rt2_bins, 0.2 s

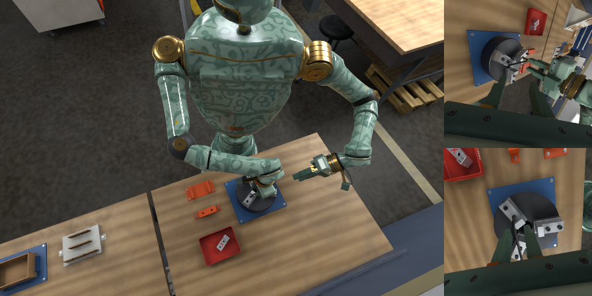R 392 88 153, 4 -8 -100, -89 -46 0, 22. L 352 241 224, 20 -74 -64, 17 -62 77, 42. Base. Camera 649 -25 1029, -45 -4 -89, -6 100 -1

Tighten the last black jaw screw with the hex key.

0 133 126 127 121 126 128 204 128 128 128 128 128 128 158 128 128 128
